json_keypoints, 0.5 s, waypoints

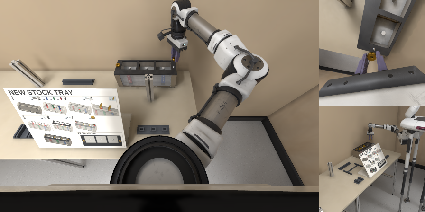R 832 -86 180, 0 0 -100, 88 48 0, 25. Base. Head 0 57. Camera 240 1 610, 54 0 -84, 0 -100 0
{"arm": {"points": [832.3, -86.1, 300.2, 812.3, -96.6, 180.2, 851.4, -75.1, 180.1]}, "base": [0.0, 0.0, 0.000], "head": [0.000, 1.001]}

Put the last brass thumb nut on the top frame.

{"arm": {"points": [839.8, -85.4, 282.7, 831.4, -90.2, 162.7, 848.9, -80.5, 162.7]}, "base": [0.0, -0.1, 0.000]}
